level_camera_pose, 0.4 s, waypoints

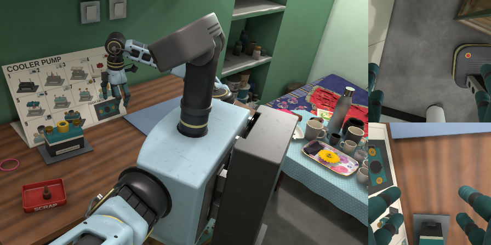R -188 655 1116, -1 100 1, 64 1 -77, 65, tips 18 -41 131, 19 41 131, -19 41 131, -19 -41 131. L -400 590 313, 0 100 0, 44 0 90, 112, tips 19 66 131, 19 -66 131, -19 -66 131, -19 66 131. Base. Camera 811, 6 55 84, 99 -11 0
R453664529499600501564501423065t500500500i500500500m500500500r500500500 L400647328500600500544500590112t500500500i500500500m500500500r500500500 B500500500

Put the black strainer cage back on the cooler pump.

R486667557500600500565500424066
